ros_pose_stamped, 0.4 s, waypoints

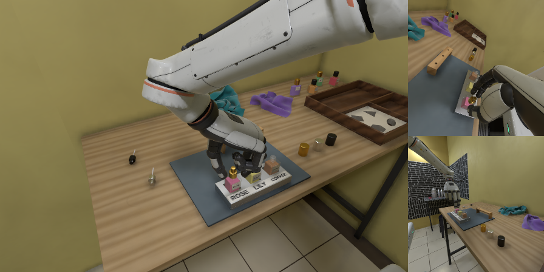R 484 108 96, 0 0 -100, -13 -99 0, 32, tips 21 40 177, 33 93 178, 9 94 178, -14 57 94, -30 55 85. Camera 112 348 513, 75 -33 -58, -42 -91 -3
pose: {position: {x: 0.4844, y: 0.1076, z: 0.0963}, orientation: {x: -0.998, y: 0.066, z: -0.001, w: 0.001}}
gripper: {position: 0.0315}
thumb: {thumb_x: 0.0208, thumb_y: 0.0403, thumb_z: 0.1768}
index: {index_x: 0.0334, index_y: 0.0926, index_z: 0.1781}
middle: {middle_x: 0.0093, middle_y: 0.0936, middle_z: 0.1784}
ring: {ring_x: -0.0136, ring_y: 0.0573, ring_z: 0.0937}
little: {little_x: -0.0301, little_y: 0.0553, little_z: 0.0847}

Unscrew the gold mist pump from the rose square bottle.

pose: {position: {x: 0.4857, y: 0.1076, z: 0.0928}, orientation: {x: -0.953, y: 0.302, z: 0.000, w: -0.001}}
gripper: {position: 0.0312}
thumb: {thumb_x: 0.0209, thumb_y: 0.0403, thumb_z: 0.1768}
index: {index_x: 0.0337, index_y: 0.0924, index_z: 0.1777}
middle: {middle_x: 0.0093, middle_y: 0.0935, middle_z: 0.1784}
little: {little_x: -0.0305, little_y: 0.0556, little_z: 0.0847}
